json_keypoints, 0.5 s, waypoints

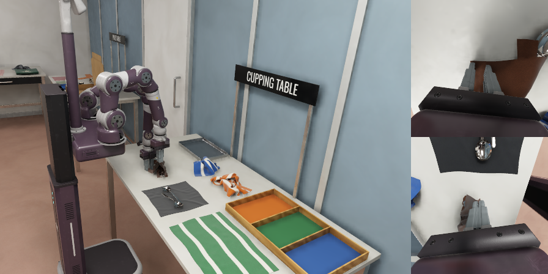R 334 -131 135, 0 0 -100, -99 -16 0, 2. L 333 26 13, 0 0 -100, 100 9 0, 23. Base. Camera -324 -1560 885, 52 78 -36, 84 -53 6
{"right": {"points": [333.8, -130.3, 255.3, 344.4, -128.9, 135.3, 323.0, -132.5, 135.3]}, "left": {"points": [332.9, 25.8, 133.3, 354.1, 28.4, 13.3, 311.5, 24.4, 13.3]}, "base": [0.0, 0.0, 0.000]}

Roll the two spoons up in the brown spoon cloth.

{"right": {"points": [333.9, -130.3, 255.3, 343.7, -129.2, 135.3, 323.9, -132.5, 135.3]}, "left": {"points": [332.5, 26.1, 132.6, 350.9, 28.4, 12.6, 314.2, 24.9, 12.6]}, "base": [0.1, 0.0, 0.000]}
